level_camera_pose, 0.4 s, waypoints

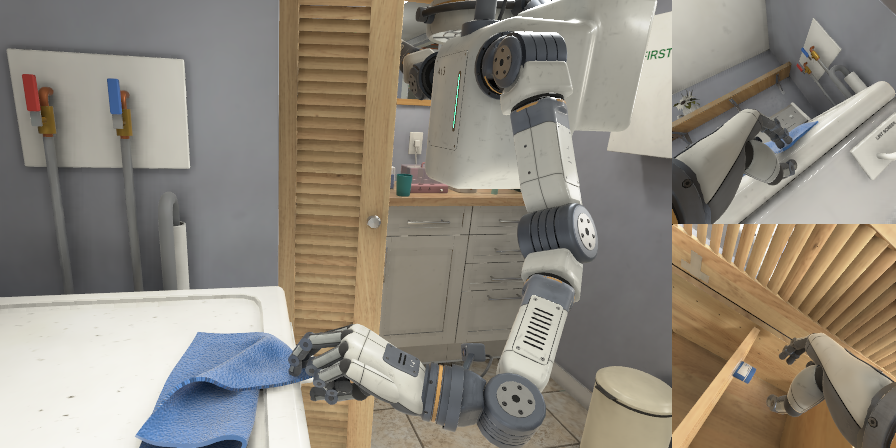R -143 86 1127, -98 12 -16, 16 1 -99, 59, tips 15 10 124, 24 84 126, 6 83 125, -10 40 66, -22 39 59. L -18 313 432, -79 56 23, 54 83 -16, 25, tips 15 -27 124, 24 -66 126, 6 -67 126, -10 -40 66, -21 -39 60. Camera 1256, 1 26 96, 100 -4 0
R464522532402512484516501401059t500500500i500500500m500500500r500500500l500500500 L496578358421556523554583484025t500500500i500500500m500500500r500500500l500500500

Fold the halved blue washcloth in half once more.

Rt500499500 L495577358421557523554582484019t500502500i500508499m500508499l500500499
